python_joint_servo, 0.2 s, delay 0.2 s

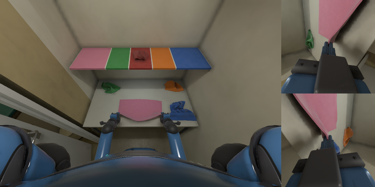R joints -3 -26 115 1 -39 -92, 439 -195 915, 76 5 -64, 64 4 76, 4. L joints 0 -26 114 6 -38 -97, 440 203 912, 76 -6 -64, -64 5 -77, 3. Torso joints 781. Base. Head 0 54. Camera 103 0 1697, 58 0 -81, 0 -100 0
right.servo_j([-0.048, -0.460, 2.007, 0.022, -0.678, -1.600])
right.gripper.move(0.004)
left.servo_j([0.005, -0.458, 1.997, 0.103, -0.671, -1.701])
left.gripper.move(0.003)
torso.move(0.781)
base.move(0.000, 0.000, 0.000)
head.move(0.001, 0.948)

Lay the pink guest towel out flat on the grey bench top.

right.servo_j([-0.071, -0.503, 1.934, -0.016, -0.574, -1.553])
right.gripper.move(0.005)
left.servo_j([-0.007, -0.502, 1.928, 0.091, -0.573, -1.685])
left.gripper.move(0.006)
